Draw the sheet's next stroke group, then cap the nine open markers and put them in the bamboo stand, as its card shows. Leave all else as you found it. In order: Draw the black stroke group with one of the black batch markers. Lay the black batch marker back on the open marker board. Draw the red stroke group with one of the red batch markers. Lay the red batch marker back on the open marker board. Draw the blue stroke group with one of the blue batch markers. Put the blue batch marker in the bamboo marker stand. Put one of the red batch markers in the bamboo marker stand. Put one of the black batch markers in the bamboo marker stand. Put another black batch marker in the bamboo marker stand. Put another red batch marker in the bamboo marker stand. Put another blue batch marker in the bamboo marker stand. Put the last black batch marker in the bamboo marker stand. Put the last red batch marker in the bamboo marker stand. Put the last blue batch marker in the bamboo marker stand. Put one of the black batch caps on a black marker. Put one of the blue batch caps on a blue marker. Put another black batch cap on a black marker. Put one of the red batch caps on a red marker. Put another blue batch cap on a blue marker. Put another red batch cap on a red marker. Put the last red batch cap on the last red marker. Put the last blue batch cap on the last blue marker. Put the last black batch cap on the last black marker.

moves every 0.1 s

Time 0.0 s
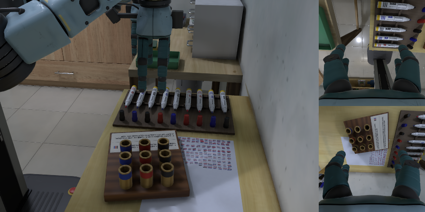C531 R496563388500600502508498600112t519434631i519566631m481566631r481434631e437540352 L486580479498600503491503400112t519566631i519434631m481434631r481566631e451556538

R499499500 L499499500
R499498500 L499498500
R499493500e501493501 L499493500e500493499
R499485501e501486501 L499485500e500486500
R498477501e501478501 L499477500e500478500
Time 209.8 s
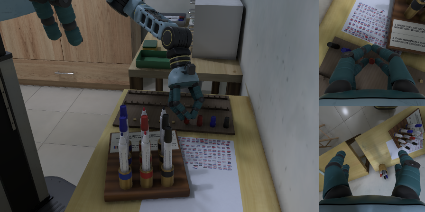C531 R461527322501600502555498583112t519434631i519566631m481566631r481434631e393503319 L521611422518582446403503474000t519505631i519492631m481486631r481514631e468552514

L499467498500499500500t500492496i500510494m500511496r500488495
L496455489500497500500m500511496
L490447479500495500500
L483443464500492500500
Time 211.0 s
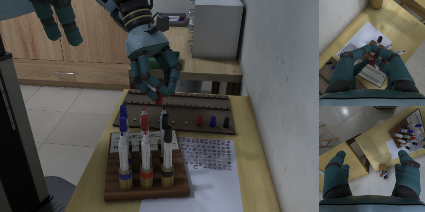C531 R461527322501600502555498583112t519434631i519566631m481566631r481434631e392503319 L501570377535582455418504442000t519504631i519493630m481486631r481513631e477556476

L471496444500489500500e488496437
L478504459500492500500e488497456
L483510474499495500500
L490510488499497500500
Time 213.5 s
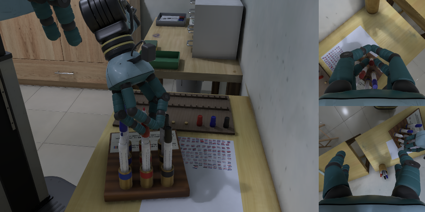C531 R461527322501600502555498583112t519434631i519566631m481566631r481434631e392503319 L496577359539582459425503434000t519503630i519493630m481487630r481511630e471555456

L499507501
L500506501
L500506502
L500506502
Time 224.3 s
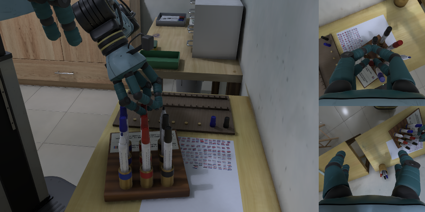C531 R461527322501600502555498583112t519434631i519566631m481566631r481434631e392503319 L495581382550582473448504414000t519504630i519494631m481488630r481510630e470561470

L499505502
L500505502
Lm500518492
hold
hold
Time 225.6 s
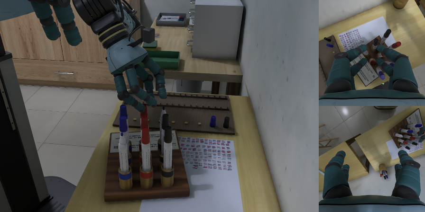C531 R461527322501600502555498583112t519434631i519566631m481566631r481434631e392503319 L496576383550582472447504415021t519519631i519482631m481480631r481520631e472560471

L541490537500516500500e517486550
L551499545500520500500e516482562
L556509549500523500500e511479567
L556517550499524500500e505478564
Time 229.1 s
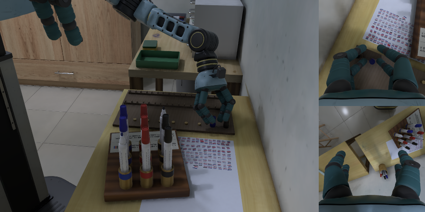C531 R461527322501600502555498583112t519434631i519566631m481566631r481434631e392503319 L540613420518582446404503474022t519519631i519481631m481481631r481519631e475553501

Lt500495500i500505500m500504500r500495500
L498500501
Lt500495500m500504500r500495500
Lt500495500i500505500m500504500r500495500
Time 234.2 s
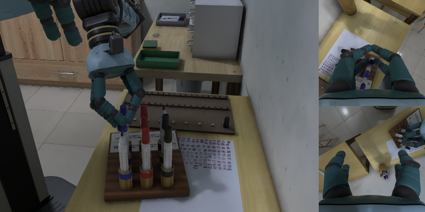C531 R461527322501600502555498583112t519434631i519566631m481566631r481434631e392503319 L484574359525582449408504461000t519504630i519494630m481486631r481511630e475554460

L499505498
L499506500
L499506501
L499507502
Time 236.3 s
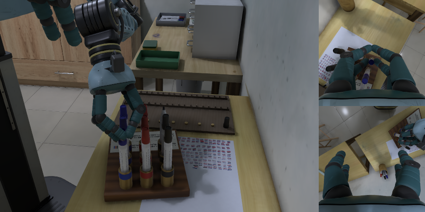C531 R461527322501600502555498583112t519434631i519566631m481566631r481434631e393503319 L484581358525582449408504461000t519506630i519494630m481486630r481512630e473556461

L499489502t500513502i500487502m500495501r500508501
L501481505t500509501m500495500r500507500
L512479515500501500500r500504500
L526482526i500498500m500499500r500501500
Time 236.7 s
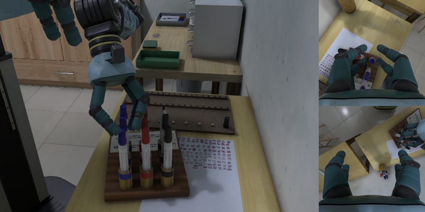C531 R461527322501600502555498583112t519434631i519566631m481566631r481434631e392503319 L485577359525582448408504461021t519519631i519482631m481481631r481520631e475555462

L541490537500502500500
L550495545500502500500e516492543
L555499550500503500500e515490547
L557500553500503500500e513488548
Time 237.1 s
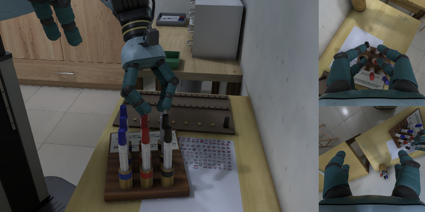C531 R461527322501600502555498583112t519434631i519566631m481566631r481434631e392503319 L500574373524582448407504463022t519519631i519481631m481481631r481520631e479552475

L557504554500503500500e508488547
L555509554500503500500e504489544
L553517553500503500500e501490540
L551525552500503500500
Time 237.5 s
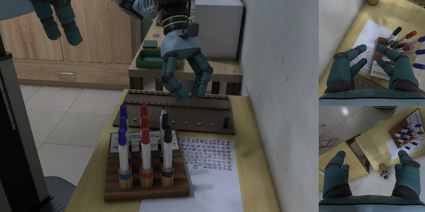C531 R461527322501600502555498583112t519434631i519566631m481566631r481434631e392503319 L519577391521582447406503467022t519519631i519481631m481481631r481519631e481549491

L549531550500503500500
L548536548500503500500
L547537545500503499500
L546539542501503499500
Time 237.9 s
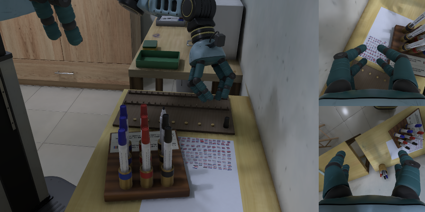C531 R461527322501600502555498583112t519434631i519566631m481566631r481434631e392503319 L536589407519582446404503471022t519519631i519481631m481481631r481519631e480547499

L540539536
L532539529501502499500
L520534519
L510526511
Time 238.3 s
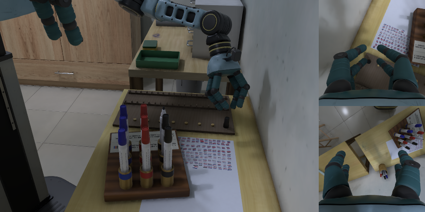C531 R461527322501600502555498583112t519434631i519566631m481566631r481434631e392503319 L548602418517582446404503474022t519519631i519481631m481481631r481519631e480548497

L503516504
hold
hold
hold
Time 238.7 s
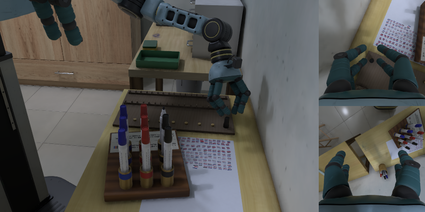C531 R461527322501600502555498583112t519434631i519566631m481566631r481434631e392503319 L549606419518582446404504474022t519519631i519481631m481481631r481519631e480549496

L498499500
hold
hold
L499507501
L500515501
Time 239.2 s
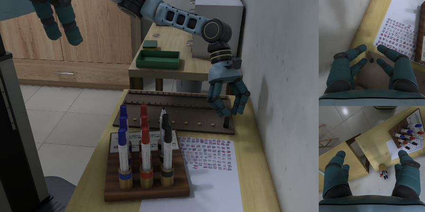C531 R461527322501600502555498583112t519434631i519566631m481566631r481434631e392503319 L549607419518582446404504474022t519519631i519481631m481481631r481519631e479550496

L500520501
L500518500
L499512500
hold
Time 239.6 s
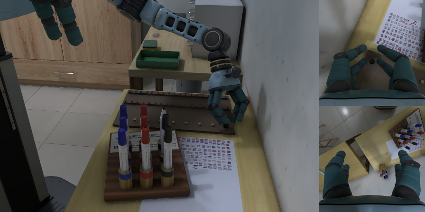C531 R461527322501600502555498583112t519434631i519566631m481566631r481434631e392503319 L549613419518582446404504474022t519519631i519481631m481481631r481519631e479551493

L499501501
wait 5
L498499500
hold
hold
L499499500
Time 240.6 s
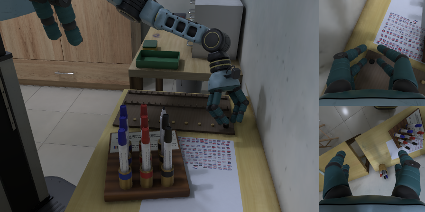C531 R461527322501600502555498583112t519434631i519566631m481566631r481434631e392503319 L549613419518582446404504474022t519519631i519481631m481481631r481519631e479552493

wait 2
L499499501t500495500i500505500m500504500r500496500
L499499502
Lt500495500i500505500m500504500r500496500
Lt500495500i500505500m500504500r500496500
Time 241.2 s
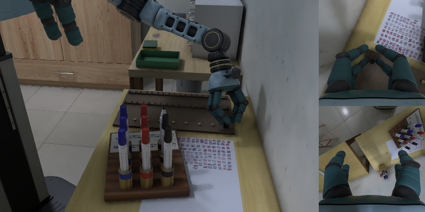C531 R461527322501600502555498583112t519434631i519566631m481566631r481434631e392503319 L549613419518582446404504474013t519514631i519485631m481484631r481516631e479551493

Lt500495500i500505500m500504500r500496500
Lt500495500i500505500m500505500r500495500
Lt500495500i500505500m500499500r500501500
Lt500495500i500505500m500499500r500501500
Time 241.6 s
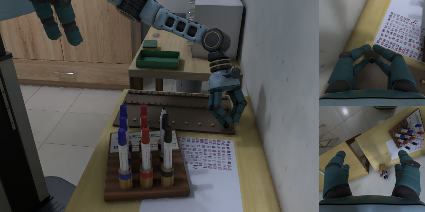C531 R461527322501600502555498583112t519434631i519566631m481566631r481434631e392503319 L549613419518582446404504474001t519508631i519491631m481486632r481515632e479551493

L499494500t500496500i500505500
L499487499t500498499i500504498m500507498r500493498
L498477499t500495497i500509495m500513496r500487496
L497469499499499500500t500493496i500511494m500514495r500486495
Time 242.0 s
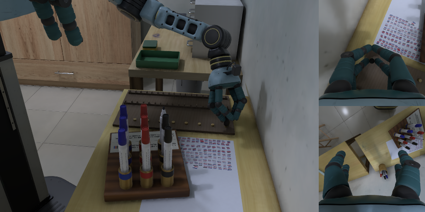C531 R461527322501600502555498583112t519434631i519566631m481566631r481434631e392503319 L549610419518582446404504474000t519506631i519493631m481487631r481514631e479551494

L492458496499496500500i500510495
L486450492500492500500e503487519
L474446484500485500500
L463447476500479501500
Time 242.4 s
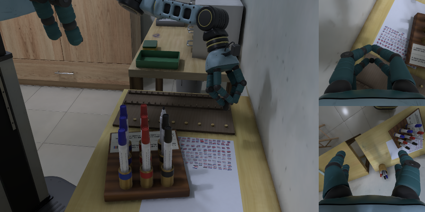C531 R461527322501600502555498583112t519434631i519566631m481566631r481434631e392503319 L546595417523582448406504466000t519505630i519494630m481487631r481513631e480547501

L454448470499475501500
L450449467499473500500
L446452465499471500500
L444457462500470500500
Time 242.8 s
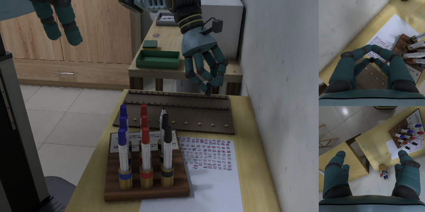C531 R461527322501600502555498583112t519434631i519566631m481566631r481434631e392503319 L530578407537582457421504439000t519505630i519494630m481488631r481513631e480547500

L443466459500469500500
L443477458500469500500
L446489461500471500500e494514434
L451498466500475500500
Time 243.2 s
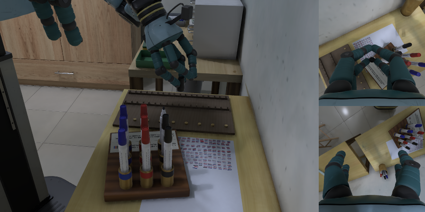C531 R461527322501600502555498583112t519434631i519566631m481566631r481434631e393503319 L512569394549582472447503415000t519505630i519494630m481488631r481512631e479553481

L462505475500482499500
L474510483500488499500
L485509491
hold
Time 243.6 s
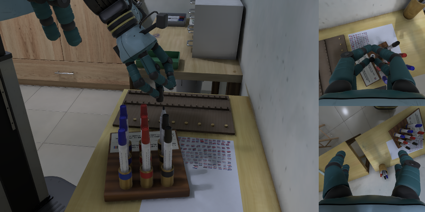C531 R461527322501600502555498583112t519434631i519566631m481566631r481434631e392503319 L501572386554582482462504407000t519505630i519494630m481488631r481512631e476556469

hold
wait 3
L500500501
L501500502
hold
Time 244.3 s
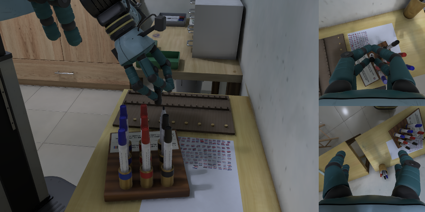C531 R461527322501600502555498583112t519434631i519566631m481566631r481434631e392503319 L501572386554582482463504407000t519505630i519494630m481488631r481512631e475556468

L500500502
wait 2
Lt500493497i500512495m500514495r500486495
L501500500t500489495i500517491m500519491r500481491
L503501500i500518491m500520491r500480491
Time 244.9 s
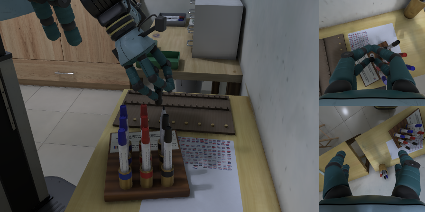C531 R461527322501600502555498583112t519434631i519566631m481566631r481434631e392503319 L501573386554582482463504407000t519505630i519494630m481489631r481512631e475556469

L505502499t500489494i500518490m500520490r500480490
L505502499
L505503499
L504503499
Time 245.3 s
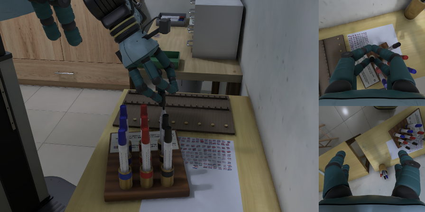C531 R461527322501600502555498583112t519434631i519566631m481566631r481434631e392503319 L503574385554582482463504407000t519505630i519494630m481489631r481511631e476556468

L503504499499500500500
L502505500
L501506500
L500506501
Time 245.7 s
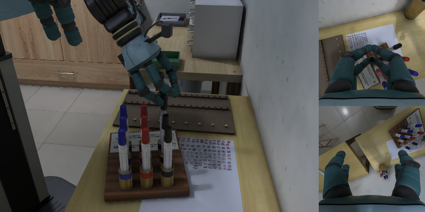C531 R461527322501600502555498583112t519434631i519566631m481566631r481434631e392503319 L504576385554582481463503407000t519505630i519494630m481489631r481511631e475556469

L499506501
L499506501
L499507501
L500507501
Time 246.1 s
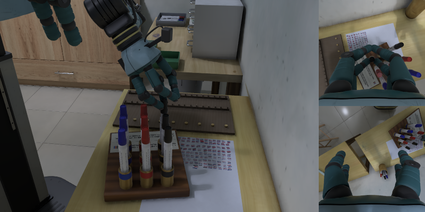C531 R461527322501600502555498583112t519434631i519566631m481566631r481434631e392503319 L504578385554582481463503407000t519505630i519494630m481489631r481511631e475557469

L500507501
L499507501t500489495
L499507501
L499509502e501500502
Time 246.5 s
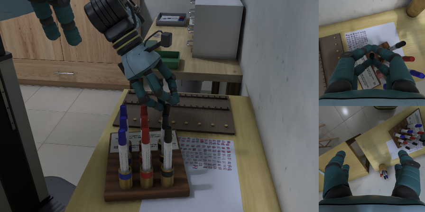C531 R461527322501600502555498583112t519434631i519566631m481566631r481434631e392503319 L504580385554582481463503407000t519505630i519494630m481495629r481506629e474558470

L501508502m500513493r500487493
L501508502
L502507501r500486493
hold
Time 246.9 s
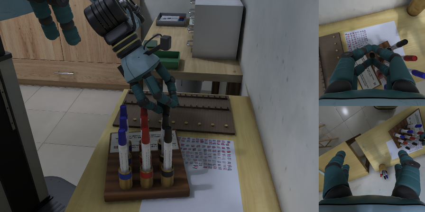C531 R461527322501600502555498583112t519434631i519566631m481566631r481434631e393503319 L504582385554582481462503407000t519505630i519494630m481495629r481507629e474558471

hold
hold
Lt500491496i500515492m500510495r500489495
Lt500495498i500509496m500504498r500495498
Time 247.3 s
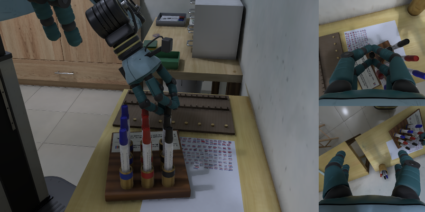C531 R461527322501600502555498583112t519434631i519566631m481566631r481434631e393503319 L504583385554582481462503407000t519505630i519494630m481495628r481506629e474558471

Lt500496498i500507497m500502499r500497499
Lt500497498i500506497m500501499r500498499
L500499501t500505500i500498499m500495501r500505501
Lt500516501i500485500m500484502r500515502
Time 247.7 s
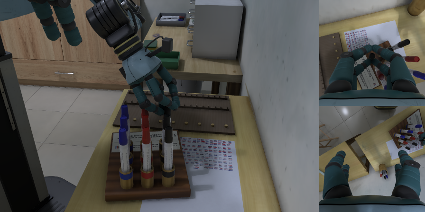C531 R461527322501600502555498583112t519434631i519566631m481566631r481434631e393503319 L504583385554582481463503407000t519508630i519493630m481492629r481509629e474558471

L499498501t500521501i500479501m500479502r500520502
L499495501i500481501r500519501
L499485501r500511500
L499475504
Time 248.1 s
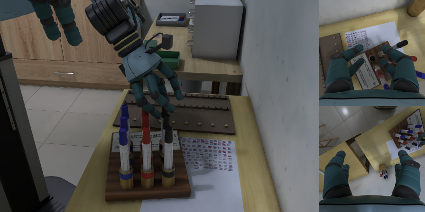C531 R461527322501600502555498583112t519434631i519566631m481566631r481434631e392503319 L504580385554582481463503407038t519527631i519473631m481473631r481528631e474557470

L500466513t500501500m500498500r500501500
L501466526t500501500
L503474544e508494533
L503485559e506495550
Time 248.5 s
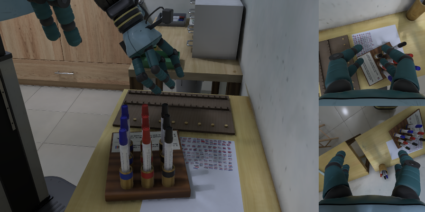C531 R461527322501600502555498583112t519434631i519566631m481566631r481434631e392503319 L505570394554582480462503407040t519528631i519472631m481472631r481529631e477556475

L503492568e502494562
L503496569e497492567
L504497565e494487565
L505497558e492483559
